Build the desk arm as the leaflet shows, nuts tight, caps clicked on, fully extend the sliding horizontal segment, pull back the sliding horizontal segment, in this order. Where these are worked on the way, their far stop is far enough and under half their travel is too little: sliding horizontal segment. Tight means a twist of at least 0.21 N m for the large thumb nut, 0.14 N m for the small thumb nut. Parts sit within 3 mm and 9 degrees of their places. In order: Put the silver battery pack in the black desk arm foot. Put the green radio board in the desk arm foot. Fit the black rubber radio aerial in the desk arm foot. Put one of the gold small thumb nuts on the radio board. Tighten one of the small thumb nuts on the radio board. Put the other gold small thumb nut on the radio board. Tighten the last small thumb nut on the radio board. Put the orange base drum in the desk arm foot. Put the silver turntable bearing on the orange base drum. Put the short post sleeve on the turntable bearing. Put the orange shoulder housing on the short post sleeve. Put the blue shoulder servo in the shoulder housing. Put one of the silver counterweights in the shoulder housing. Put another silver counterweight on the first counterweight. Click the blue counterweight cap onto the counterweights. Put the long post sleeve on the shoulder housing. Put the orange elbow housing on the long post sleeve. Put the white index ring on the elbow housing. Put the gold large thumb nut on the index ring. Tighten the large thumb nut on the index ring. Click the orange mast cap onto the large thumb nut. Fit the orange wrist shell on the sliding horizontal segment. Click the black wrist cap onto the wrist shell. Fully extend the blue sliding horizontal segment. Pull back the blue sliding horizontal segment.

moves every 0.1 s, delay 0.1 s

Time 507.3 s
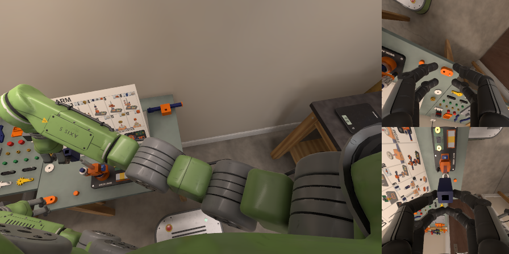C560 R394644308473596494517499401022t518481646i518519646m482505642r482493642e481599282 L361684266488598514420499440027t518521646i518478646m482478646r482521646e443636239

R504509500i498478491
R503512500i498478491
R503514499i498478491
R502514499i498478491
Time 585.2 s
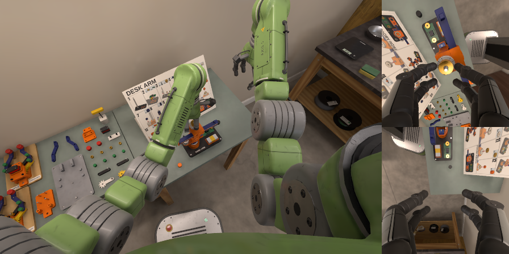C560 R554634381502600502452499587066t519459646i518541647m482541646r482459646e548593306 L498664347499600498509498400031t519523647i518477646m482476647r482523647e469627282

L498498498500503500500t500495500i500505500m500505500r500494500
L498498498500504500500t500495498i500507498m500507498r500493498
L498499499500506500500t500484494i500523491m500521491r500479491
L498499500500512500500t500475488i500536481m500532482r500468482
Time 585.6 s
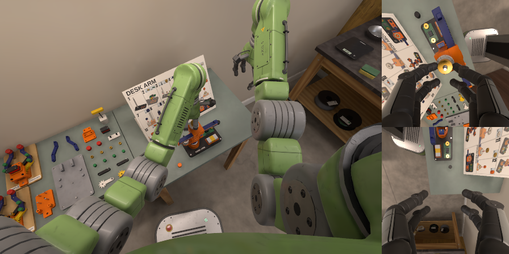C560 R553634381502600502452499587066t519459646i518541647m482541646r482459646e548593306 L497664347499600498503498400025t519519646i518479647m482488644r482512644e468627282

L499498503500530500500t500478490i500534483m500524487r500476487
L500498505500548500500t499480492i500530487m500514494r500487494
L502498506500558499500t499482493i500528488m500511496r500489495
L504498505501560499500r500489495
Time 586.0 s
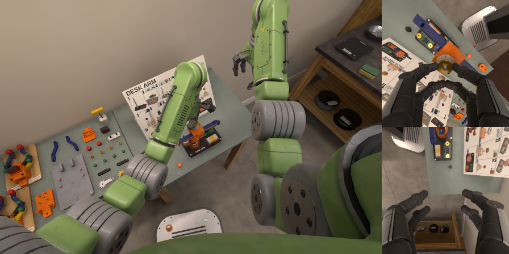C560 R553634381502600502452499587066t519459646i518541647m482541646r482459646e548593306 L497664350498600498448498414023t518518646i518479646m482495642r482506641e469625283

L506498504501561499500t500484494i500526490m500509496r500490496
L507498503500561500500t500486495i500523491m500507497r500493497
L508498501500561500500t500487495i500522492m500505498r500494498
L509499500500560500500t500488496i500520493m500504499r500496499
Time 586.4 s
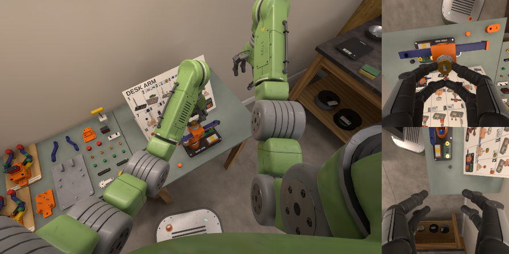C560 R554634381502600502452499587066t519459646i518541647m482541646r482459646e548593306 L501664353498600500401498483024t518519646i518479647m482494642r482506642e471622284

L509499497500561500500t500489496i500518494m500502499r500498499
L508499495500561500500t500490497i500516495m500501500r500499500
L507499493500561499500t500491497i500514495m500499500r500501500
L506499492500560499500t500492498i500513496m500498501
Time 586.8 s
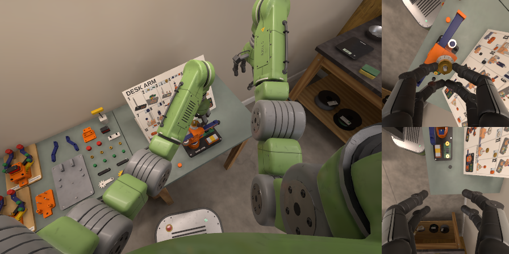C560 R553634381502600502452499587066t519459646i518541647m482541646r482459646e548593306 L505664353499600502423498564024t518519647i518479647m482493643r482507643e472620283

L504499490500560500500t500493498i500512497m500498501r500502501
L502499489500560500500i500511497m500498501
L500499488500560500500r500502501
L499499488500560500500i500509497m500498501r500502501
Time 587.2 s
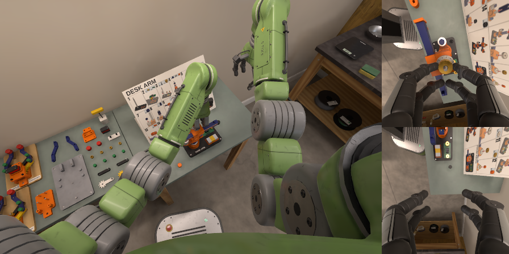C560 R553634381502600502452499587066t519459646i518541647m482541646r482459646e548593306 L508664349501600502497498600024t518521647i518480647m482491644r482509644e471618281

L497499489500561500500t500493498i500507498m500497501r500503501
L495499489500560500500
L493499490500560500500
L492500492500560500500
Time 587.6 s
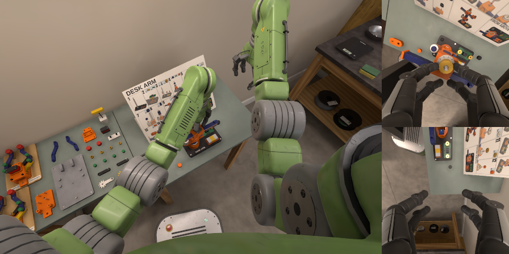C560 R553634381502600502452499587066t519459646i518541647m482541646r482459646e548593306 L507664344502600501574498568025t519521648i518480647m482488645r482511645e469616277

L491500493499560500500
L490500495500560500500t500492497i500508497m500501499r500499499
L490499497500560500500
L490499500500559500500i500509497
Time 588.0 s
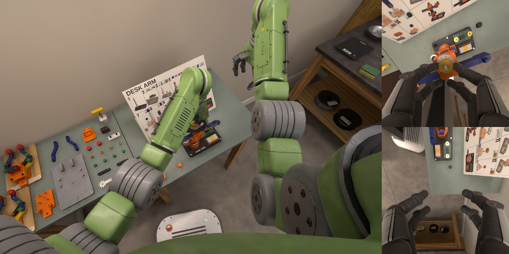C560 R554634381502600502452499587066t519459646i518541647m482541646r482459646e548593306 L503664342502600499599498489025t519520647i518480647m482489644r482511644e467613275

L491499501500553500500t499490497i500512496m500503499r500497499
L492499502500544500500t499489496i500515495m500505498r500495498
L494499501500527500500t499488496i500516494m500506498r500494498
Lt500489496i500515495m500503499r500497499
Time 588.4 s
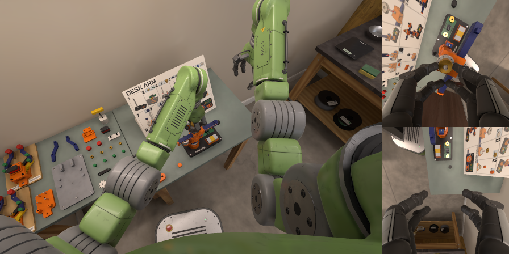C560 R554634381502600502452499587066t519459646i518541647m482541646r482459646e548593306 L499664343501600498575498434024t519520647i518480647m482493643r482507642e466610275

L498499498t500490496i500514495m500501500r500499500
Lt500490497i500513496m500500501r500501501
Lt500493498i500509497m500499500r500501500
L499499498500495500500t500498499i500503499m500500499r500500499
L500499497500488500500t500501500i500499500m500500499r500500499
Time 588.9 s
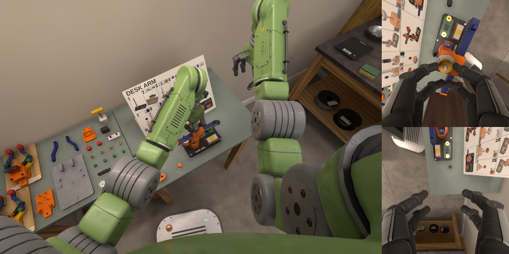C560 R553634381502600502452499587066t519459646i518541647m482541646r482459646e548593306 L499664343501600498575498434025t519520647i518479647m482492643r482508643e466610275

L502499496500470500500t500501500i500499500m500499500r500501500
L505499495500452500500t500501500i500499500m500498501r500502501
L508499497501441500500t500502500i500498500m500497501r500503501
L509500499500439501500t500504499i500496500m500492501r500508501
